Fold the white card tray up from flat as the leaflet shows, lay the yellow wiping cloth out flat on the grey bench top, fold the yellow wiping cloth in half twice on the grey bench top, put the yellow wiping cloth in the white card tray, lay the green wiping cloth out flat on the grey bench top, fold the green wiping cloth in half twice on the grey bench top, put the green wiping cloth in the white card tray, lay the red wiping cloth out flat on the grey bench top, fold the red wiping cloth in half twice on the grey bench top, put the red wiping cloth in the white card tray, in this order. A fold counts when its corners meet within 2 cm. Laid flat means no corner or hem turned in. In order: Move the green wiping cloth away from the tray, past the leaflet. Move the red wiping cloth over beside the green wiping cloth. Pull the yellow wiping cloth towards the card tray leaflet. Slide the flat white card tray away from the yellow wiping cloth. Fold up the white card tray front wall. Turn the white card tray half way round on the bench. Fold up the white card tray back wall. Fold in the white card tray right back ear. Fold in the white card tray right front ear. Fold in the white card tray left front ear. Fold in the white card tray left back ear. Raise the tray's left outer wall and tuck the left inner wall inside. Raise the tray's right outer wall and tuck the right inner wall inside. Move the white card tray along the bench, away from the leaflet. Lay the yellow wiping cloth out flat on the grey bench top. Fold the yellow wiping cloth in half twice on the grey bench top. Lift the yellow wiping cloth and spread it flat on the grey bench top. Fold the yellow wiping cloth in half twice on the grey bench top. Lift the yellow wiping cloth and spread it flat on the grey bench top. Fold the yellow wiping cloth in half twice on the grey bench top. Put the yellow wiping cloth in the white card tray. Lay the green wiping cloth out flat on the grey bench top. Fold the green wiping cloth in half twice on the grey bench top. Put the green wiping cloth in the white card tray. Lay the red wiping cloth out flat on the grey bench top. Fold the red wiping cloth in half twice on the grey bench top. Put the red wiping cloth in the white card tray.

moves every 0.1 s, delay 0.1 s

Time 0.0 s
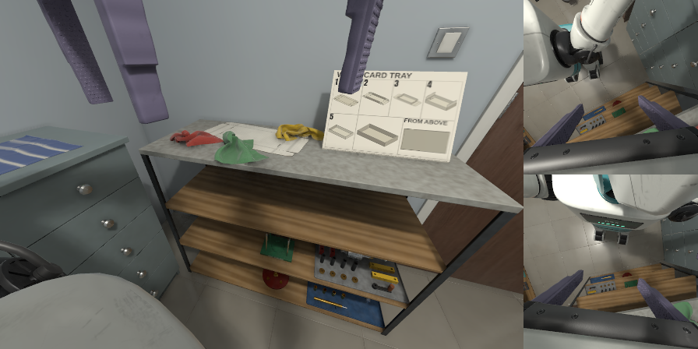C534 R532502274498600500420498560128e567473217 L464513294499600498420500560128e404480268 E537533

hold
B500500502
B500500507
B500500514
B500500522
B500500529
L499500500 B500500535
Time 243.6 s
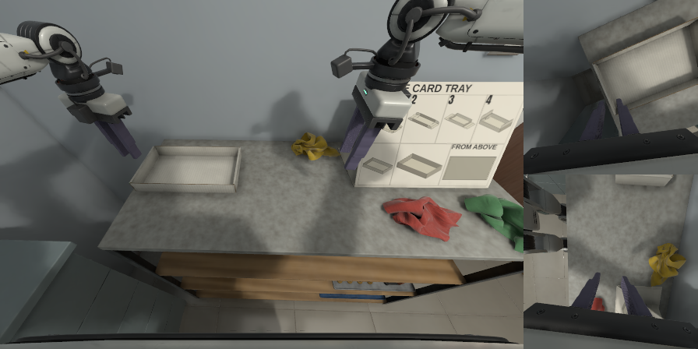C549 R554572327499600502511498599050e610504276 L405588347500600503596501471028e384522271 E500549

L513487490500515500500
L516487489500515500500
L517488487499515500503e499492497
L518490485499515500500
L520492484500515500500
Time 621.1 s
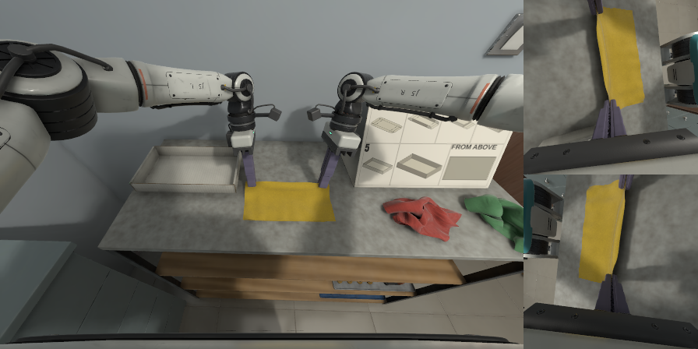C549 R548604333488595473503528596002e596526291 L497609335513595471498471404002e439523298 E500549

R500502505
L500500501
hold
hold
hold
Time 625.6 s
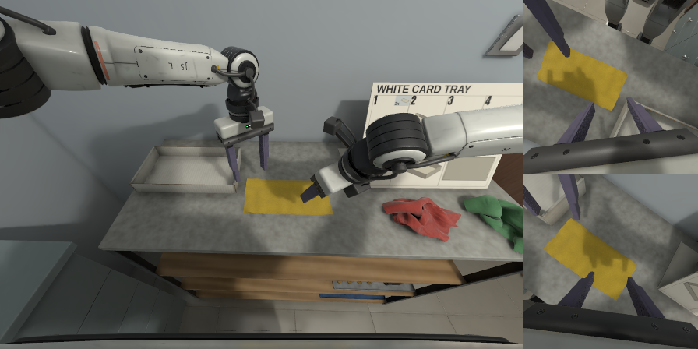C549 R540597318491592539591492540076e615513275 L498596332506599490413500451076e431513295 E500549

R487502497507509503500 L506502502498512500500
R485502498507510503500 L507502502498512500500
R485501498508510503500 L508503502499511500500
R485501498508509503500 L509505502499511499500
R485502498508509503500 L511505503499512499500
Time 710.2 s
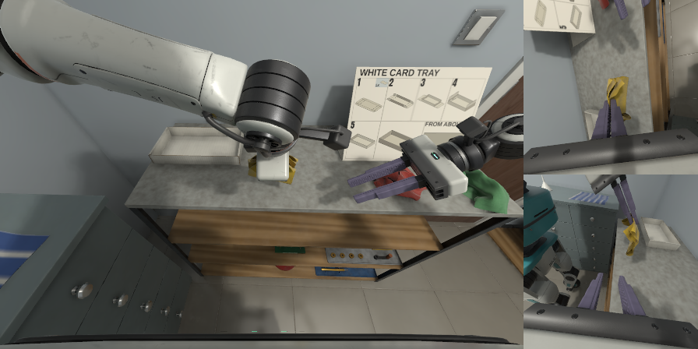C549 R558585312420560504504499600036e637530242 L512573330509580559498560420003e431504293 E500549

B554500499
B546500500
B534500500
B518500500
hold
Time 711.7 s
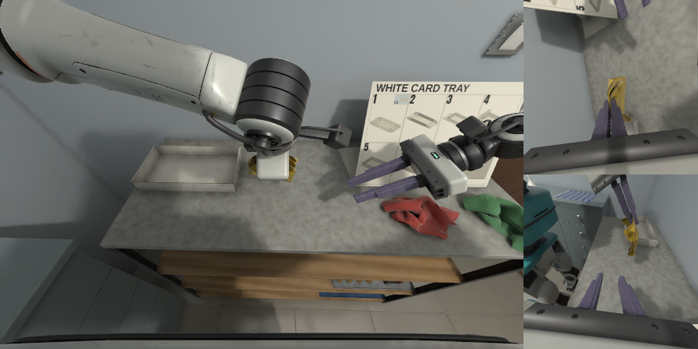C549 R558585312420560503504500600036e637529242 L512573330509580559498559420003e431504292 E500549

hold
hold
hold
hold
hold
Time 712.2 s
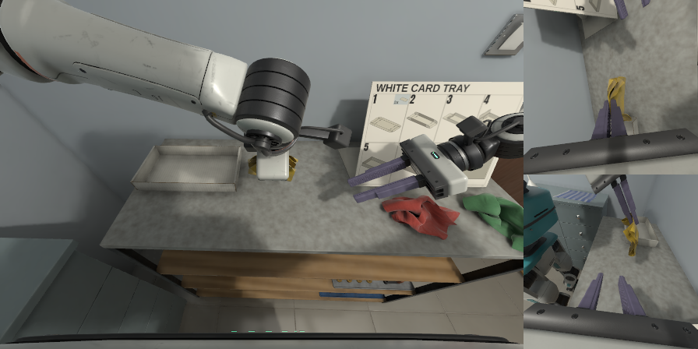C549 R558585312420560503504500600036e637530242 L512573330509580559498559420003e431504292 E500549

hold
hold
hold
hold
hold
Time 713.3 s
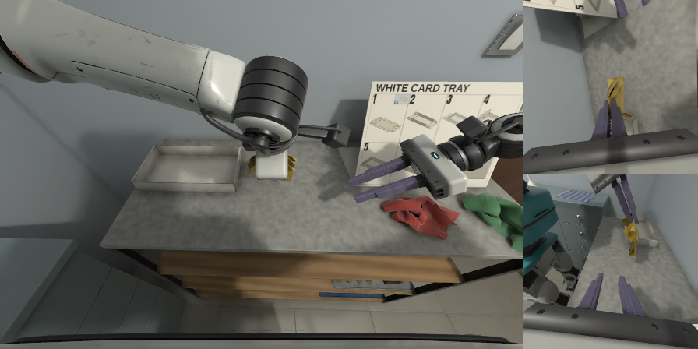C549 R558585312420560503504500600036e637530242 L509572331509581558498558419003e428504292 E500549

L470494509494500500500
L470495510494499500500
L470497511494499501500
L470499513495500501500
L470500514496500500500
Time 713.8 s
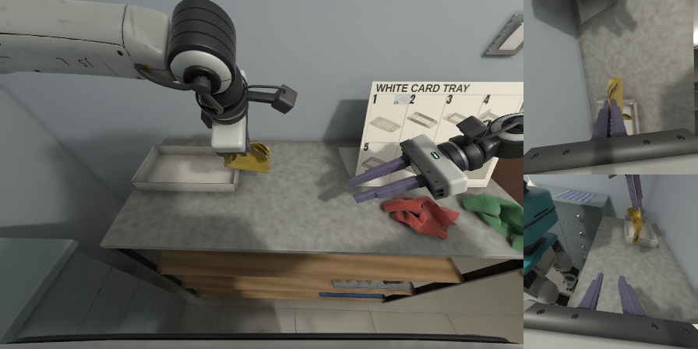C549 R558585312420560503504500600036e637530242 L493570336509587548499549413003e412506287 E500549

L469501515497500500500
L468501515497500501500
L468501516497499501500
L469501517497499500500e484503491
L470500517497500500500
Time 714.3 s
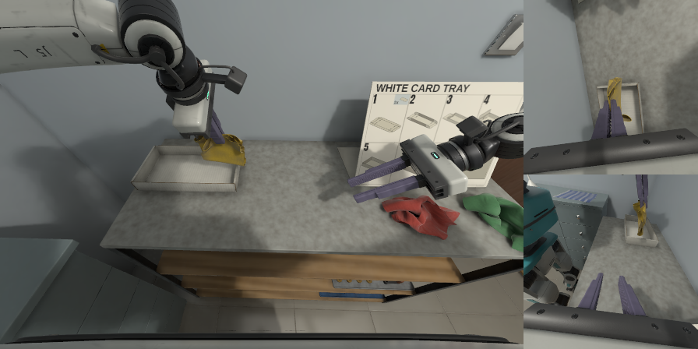C549 R558585312420560503504500600036e637530242 L476570344508590543499543410003e400510282 E500549

L470499517497500500500
L470501516497500501500
L470501517497500501500
L471501517497500500500
L471502517497500500500
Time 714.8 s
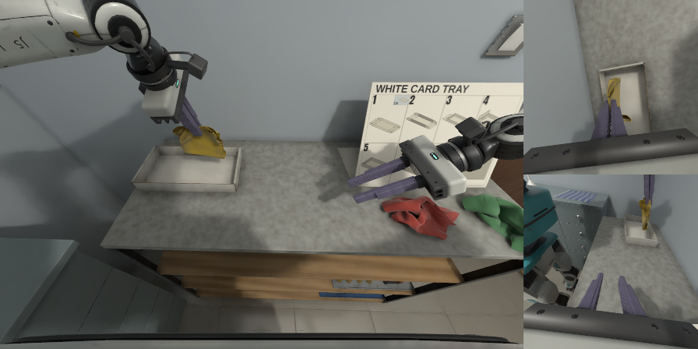C549 R558585312420560503504500600036e637530242 L460571353508593537498537407003e394513279 E500549

L470503516498499500500
L468503516498499500500
L467505516497500501500
L467508516497500501500
L470510515498500500500
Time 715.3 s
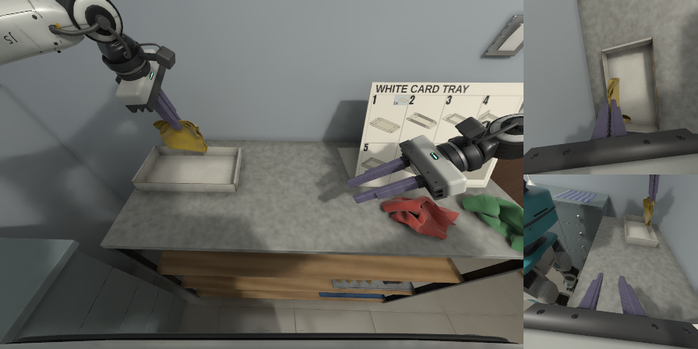C549 R558585312420560503504500600036e637530242 L443573362508594532499532405003e391517277 E500549

L472511513498500500500
L477511510497500501500
L484511506497500501500
L490514502497500501500
L493516500497499500500
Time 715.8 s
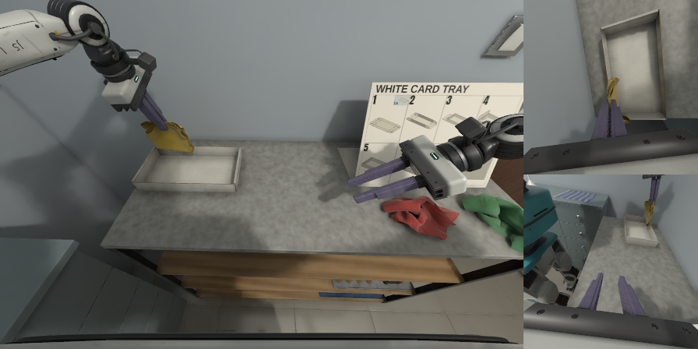C549 R558585312420560503504500600036e637530242 L429579368508596526498527404003e391520278 E500549

L495518498497500500500
L497519497497500500500
L499517495497500500500
L500515494497500500500
L500512492497500500500e500501500
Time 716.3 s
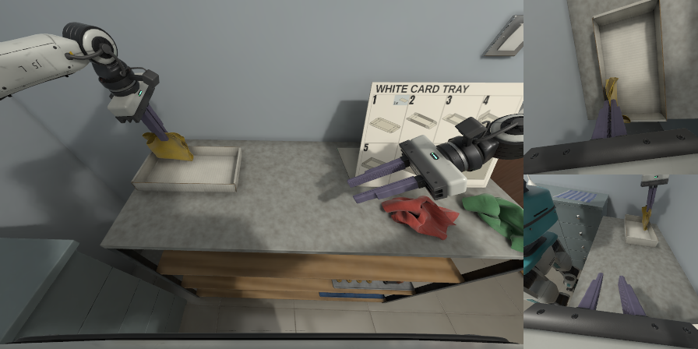C549 R558585312420560503504500600036e637530242 L427589367508597521499521402003e392524280 E500549

L499512490496500500500
L499510488497500500500
L500509487497500500500
L500506492
L500502497
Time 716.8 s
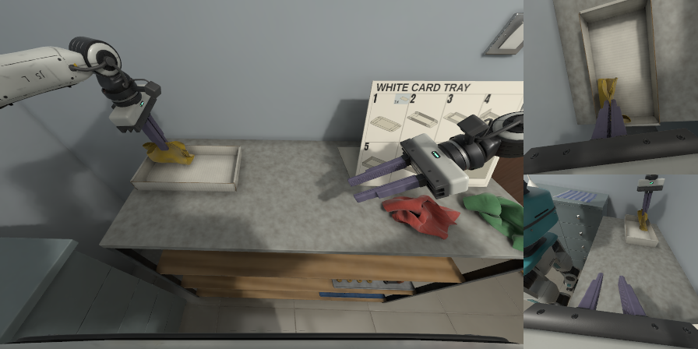C549 R558584312420560503504500600036e637529242 L427594361508598515498516401003e390524278 E500549

hold
hold
hold
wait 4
L500505495
L500510490
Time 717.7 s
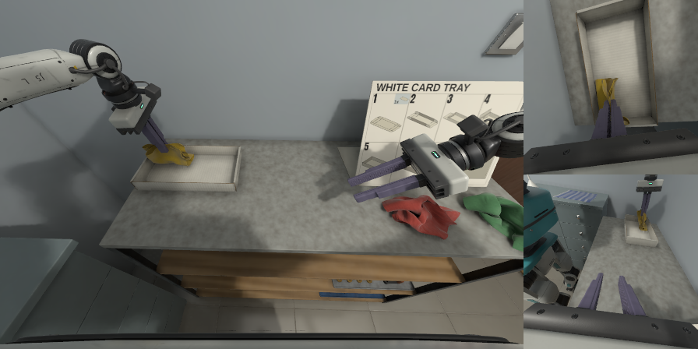C549 R558584312420560503504500600036e637529242 L427595360508599515498515401003e390524278 E500549

L499512488
L499512487
L500512488
L500511489
L500509490502500500500
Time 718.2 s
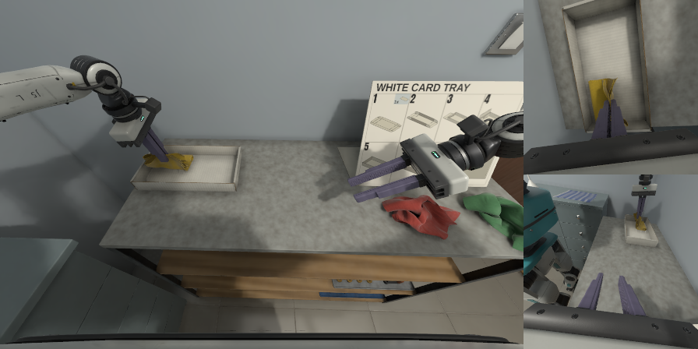C549 R558584312420560503504500600036e637529242 L426600355508599515498515401003e386527274 E500549

L500507491506500500500
L500506492508500499500
L500506493507500499500
L499506493507500500500
L500506492508500500500
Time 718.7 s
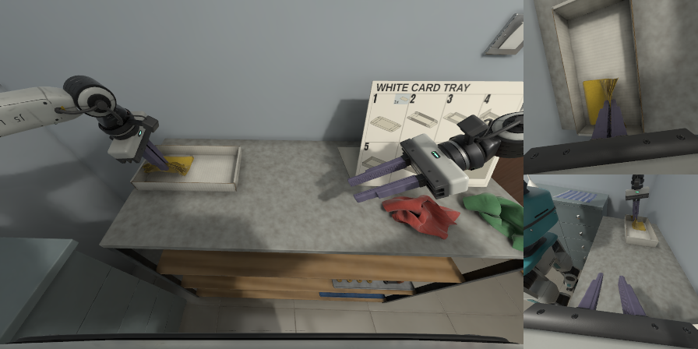C549 R558584312420560503504500600036e637529242 L426604350508597524499524403003e379529267 E500549

L500505493509500499500
L500505495510500499500
L500505496511500500500
L501504496511500500500
L501502497507500500500
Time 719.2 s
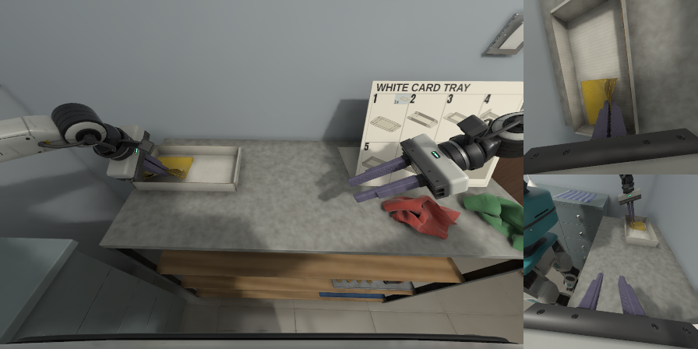C549 R558584312420560503504500600036e637529242 L426607347508591542499542409003e373531257 E500549

hold
hold
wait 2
L500500500500500500514
L500500500500500500505
L500499500500500500510
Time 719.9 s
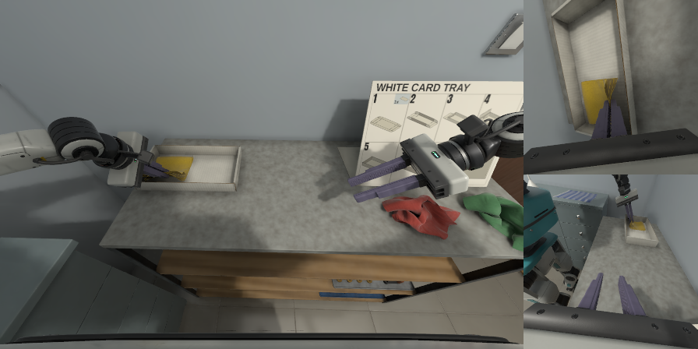C549 R558584312420560503504500600036e637529242 L427607346508588547499547412003e372532255 E500549

hold
L500498499500500500513
hold
L500497499
L500495498499500500500
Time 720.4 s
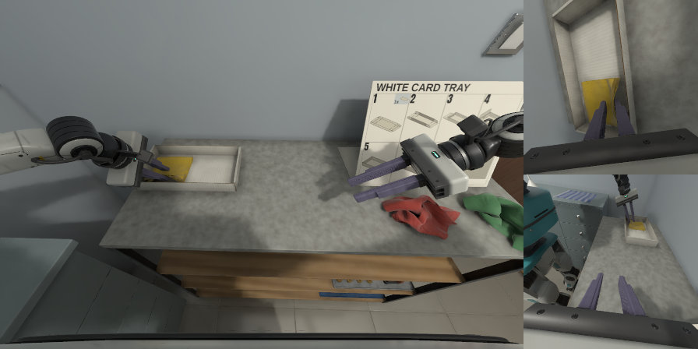C549 R558584312420560503504500600036e637529242 L427607346508588547499547412020e372532254 E500549

L500491497498500500506e500492499
L500488496498500500500
L500484495496500500500
L499482493494500500500
L500479492493501500504
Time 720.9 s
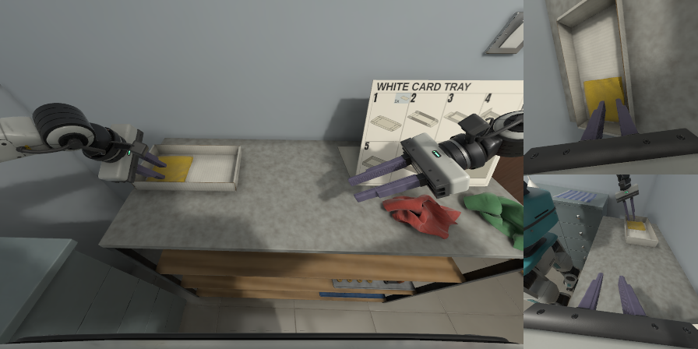C549 R558584312420560503504500600036e637529242 L426601344508590544499544410026e372529254 E500549

L500477491493500500500
L502477490493500500507
L505477489493500500500
L511477488492500501507
L518475489492500501500
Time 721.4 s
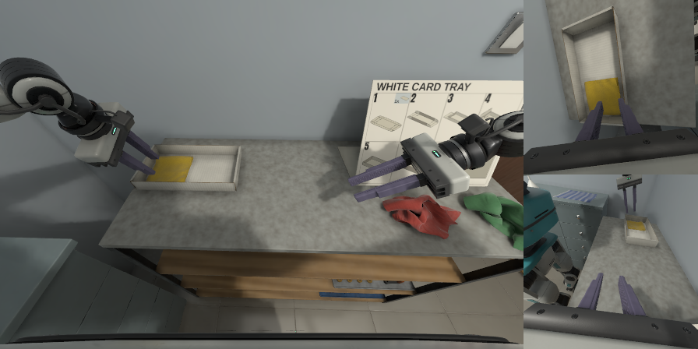C549 R558584312420560503504500600036e637529242 L427589338509594532499532405037e373525255 E500549

L523475489492500500506
L527475489492500500500
L522481491494500500500
L511491496497500500500
hold
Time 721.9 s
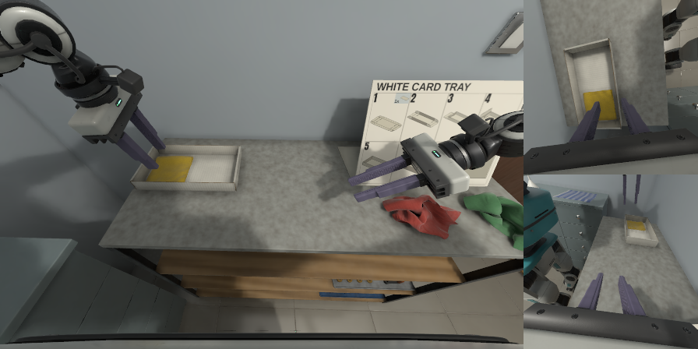C549 R558584312420560503504500600036e637529242 L439577332508598519498519402050e379518264 E500549

hold
L500501500
hold
hold
L500501500
hold
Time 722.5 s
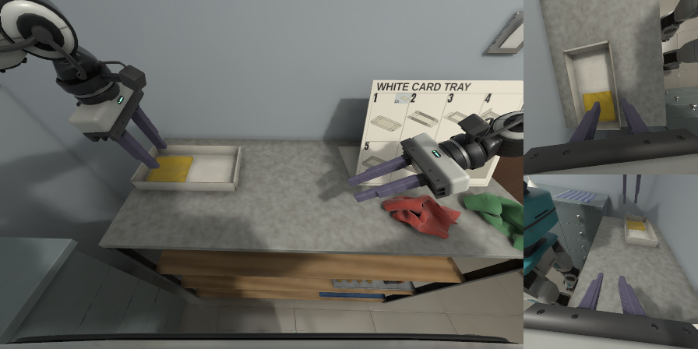C549 R558584312420560503504500600036e637529242 L440576332508598518498518402050e379517264 E500549

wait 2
E492499
E470493
E437484
E404475
E379469
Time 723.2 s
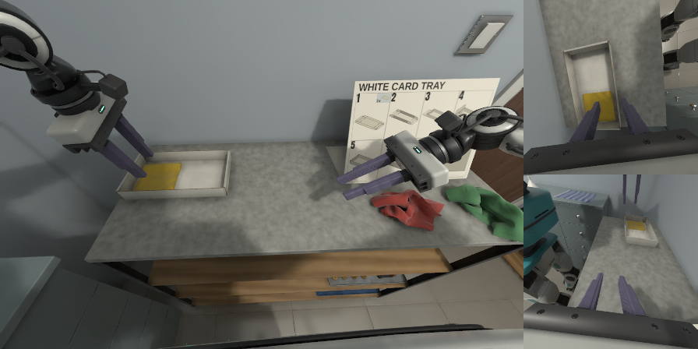C548 R549584317420560495493500600036e635530256 L429577325506598519509518402050e376518251 E494547

E369467
E373468
E393473
E426481
hold
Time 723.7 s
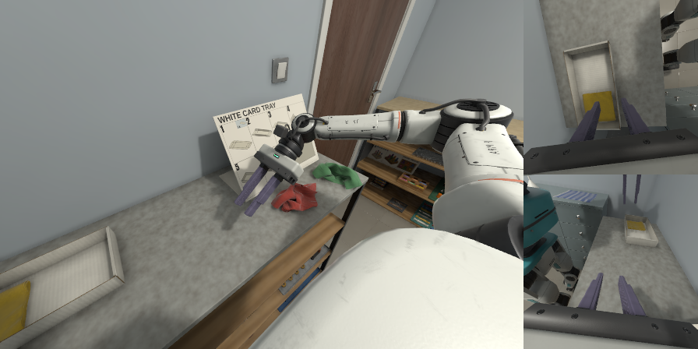C539 R490588326437560451438500579036e595534324 L386581264495598519562518424050e384522174 E460538

hold
hold
hold
hold
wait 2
R508497505500506496500
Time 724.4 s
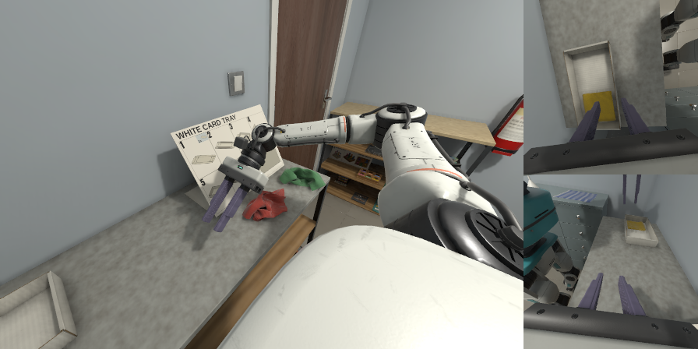C536 R471590321448560440424500565036e574535339 L380582241491598518576518438050e396523151 E448536

R516494511500513492503
R519493513500515491500
R519493512500515490500
R519494512500515490500
R519493513500515490507
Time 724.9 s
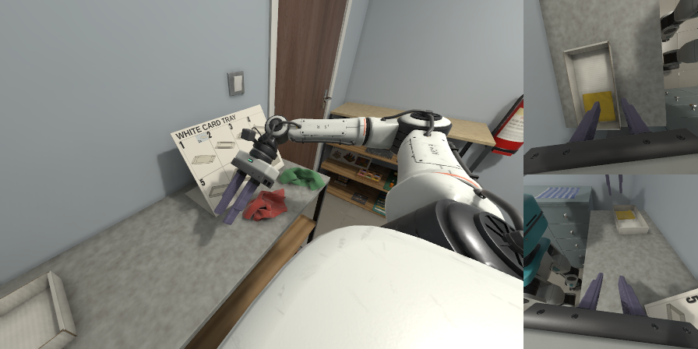C536 R478587326444567451440509580036e584538334 L380582241491598518576518438050e396523151 E448536

R519493513500515490500
R519494513500515490500
R518496512500515490500
R518496512500515490503
R518497513499515490500
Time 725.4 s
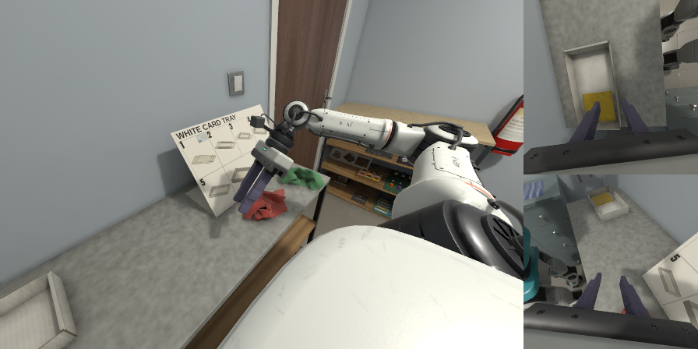C536 R488583332445577466465516592043e593543328 L381582241491598518576518438050e396523151 E448536

R519497513499514491500
R518498513500514491500
R518499512500515490504
R517500512500515490500
R517500512500515490500
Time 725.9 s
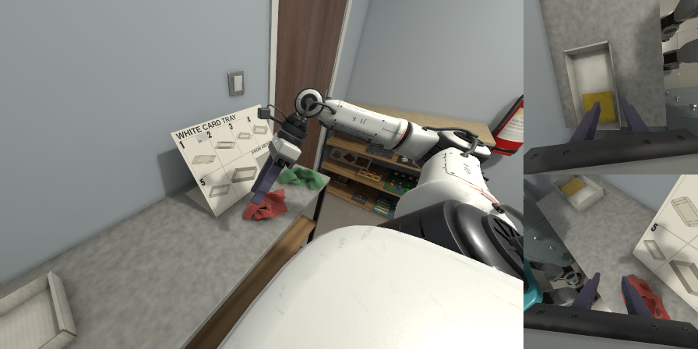C536 R499581339453586481499521598050e596544325 L380582241491598518576518438050e396523151 E448536

R516501512499516493500
R516501511498517495503
R516501512497517496500
R515501512497517497500
R515501512498517497500e505507493
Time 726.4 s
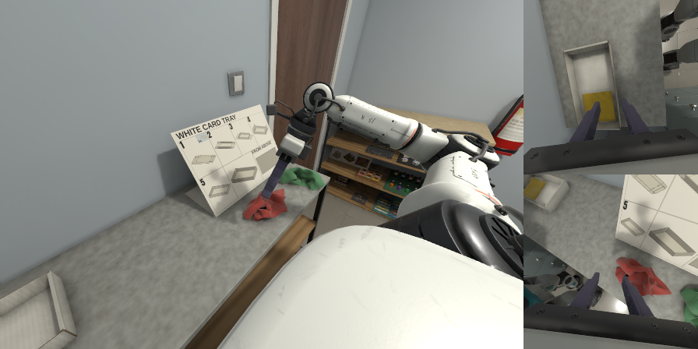C536 R508582345460591492531522593053e598545323 L380582241491598518576518438050e396523151 E448536

R515501511498517497504
R515501511498517497500
R515503511497517496500
R514502512497517497500
R515502513497517497504
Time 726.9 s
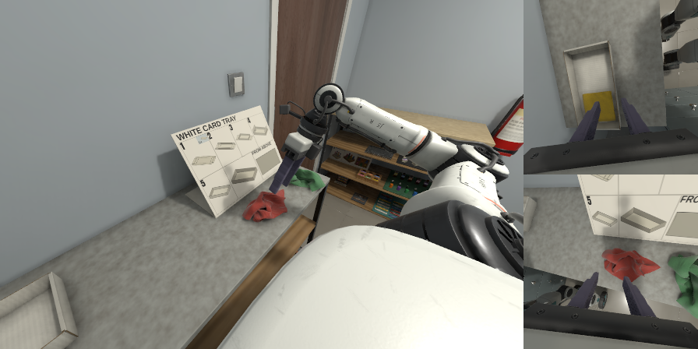C536 R516583351464593500560523576057e601549319 L380583241491598518576518438050e396524151 E448536

R515502512498517497500
R513501511498516497500e500503499
R508500507499510498500
hold
R500500500500500499500
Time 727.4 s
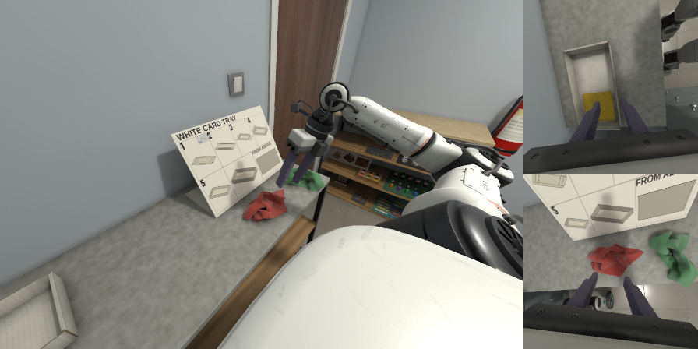C536 R523584357469595505580523555061e602550317 L380583241491598518576518438050e396524151 E448536

hold
hold
R506501505499507499500
R512502509498515498503
R514503511497518497500
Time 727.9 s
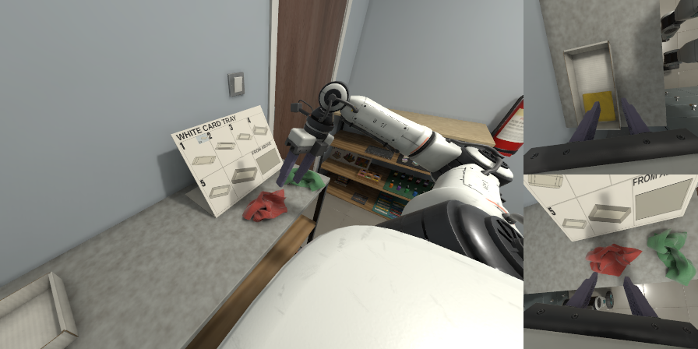C536 R524584358471595506583522552061e602550318 L380583241491598518576518438050e396524151 E448536

R514504511497517497500
R513504510498517497500
R514503510498517496504
R514503509497517496500
R514503509497517497500e499502501
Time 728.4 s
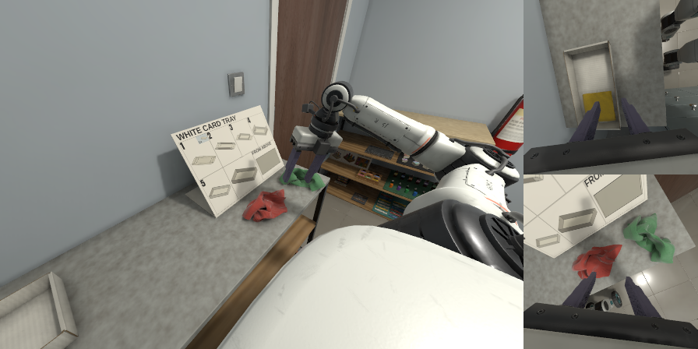C536 R531586363479597509596519521068e603549317 L380583241491598518576518438050e396524151 E448536

R514504508498518497500
R513503507498517497500
R512503507500516501500
R510503508502516505504
R511505508502515506500
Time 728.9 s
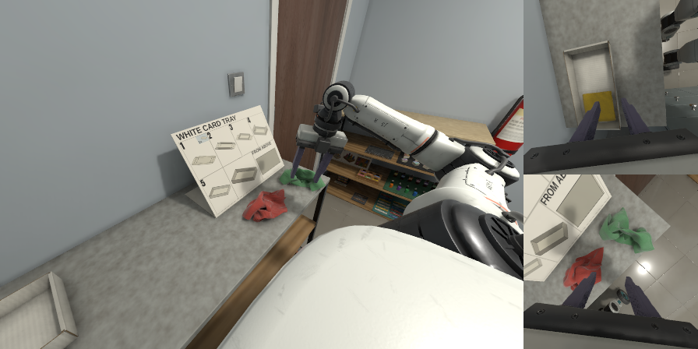C536 R538587367485598511598516488068e604549316 L381583241491598518576518438050e396523151 E448536

R510506508502515506500
R509507509503515506500e508513484
R510507509503515506500
R510508508503515507500
R510509507503515506504
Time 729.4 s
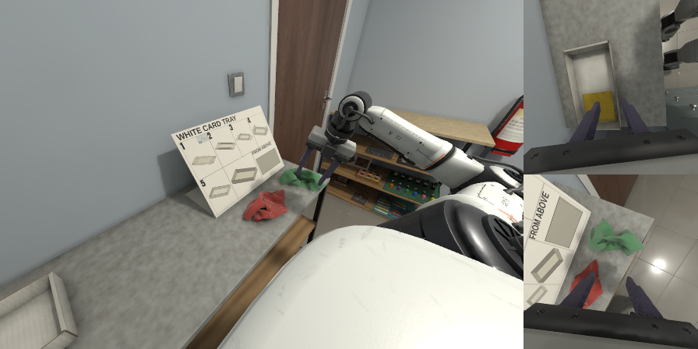C536 R544591371478595521588528462072e608555308 L380583241491598518576518438050e396524151 E448536

R511509507503515506500
R511509507503515507500e505513483
R511510507503515507500
R511511507502515506500
R510511506502515506500
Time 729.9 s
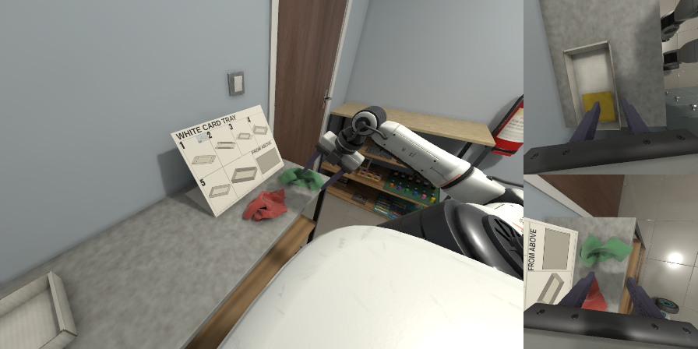C536 R550596375474591533570541441076e612561298 L381583241491598518576518438050e396523151 E448536

R510512506503515506504e501513482
R510512505503515506500
R509511504503514506500
R506507503502509504500
R502502501
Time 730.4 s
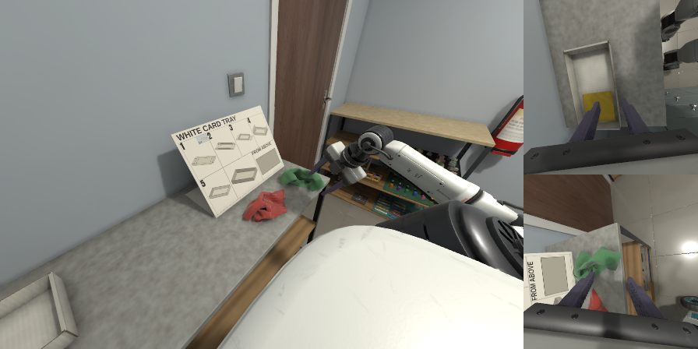C536 R555603377475586544546551427080e613567289 L380583241491598518576518438050e396524151 E448536

hold
hold
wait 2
R500511504504501502503
R501522509509502505506
R502526509511501507500e502509475
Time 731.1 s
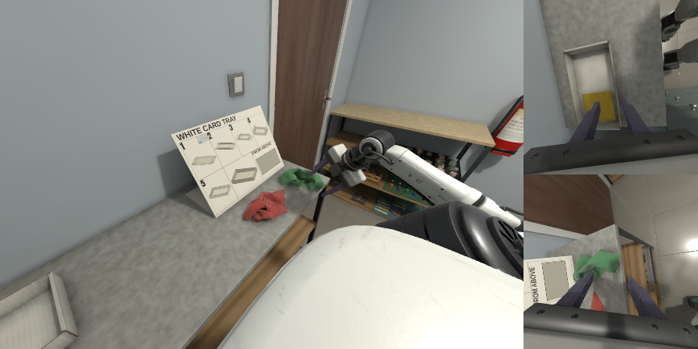C536 R556605378474584547542554427080e613569286 L381583241491598518576518438050e396524151 E448536

R502523508511501506510e504502477
R501520507511502506500e502500480
R500517506510502506500e501500483
R501517504507501504500e502496491
R501517502e504492499
